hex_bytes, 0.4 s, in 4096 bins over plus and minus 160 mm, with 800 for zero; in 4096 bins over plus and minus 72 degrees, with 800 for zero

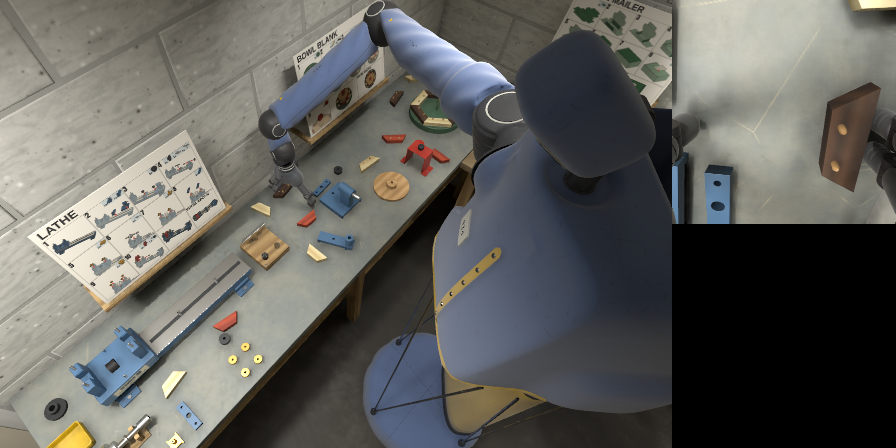R -159 1232 911, 4 100 7, -84 0 54, 135, tips 0 -80 177, 15 77 178, -15 78 178. Base. Camera 2106, 0 84 54, 100 0 0

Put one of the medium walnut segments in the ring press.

7F57188047FB8687FF4BA80086480880073D806800738806801801801
